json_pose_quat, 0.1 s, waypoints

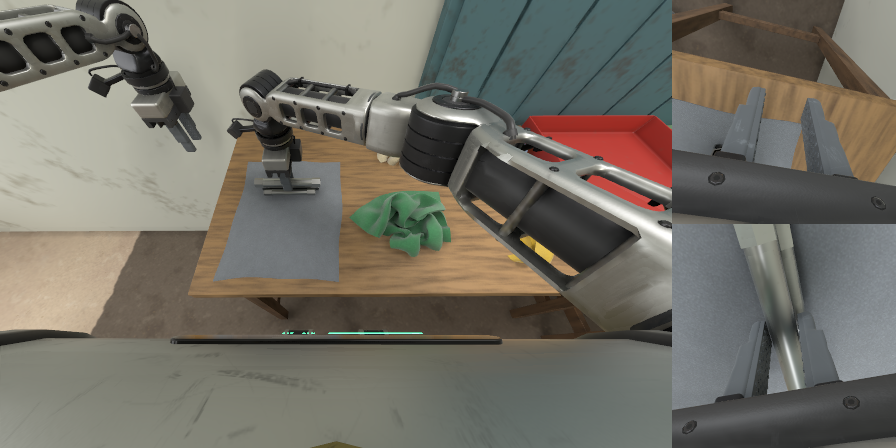R 473 118 843, 0 0 -100, 100 1 0, 23. L 530 332 917, 0 0 -100, 100 1 0, 30. Base. Head 0 60. Camera 107 0 1267, 50 0 -87, 0 -100 0
{"right": {"position": [0.473, 0.118, 0.843], "rotation": [0.001, -0.703, -0.712, 0.002], "gripper": 0.023}, "left": {"position": [0.530, 0.332, 0.917], "rotation": [0.001, -0.704, -0.710, 0.000], "gripper": 0.030}, "base": [0.000, 0.000, 0.000], "head": [0.001, 1.048]}

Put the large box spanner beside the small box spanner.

{"right": {"position": [0.473, 0.119, 0.837], "gripper": 0.014}, "head": [-0.007, 1.035]}
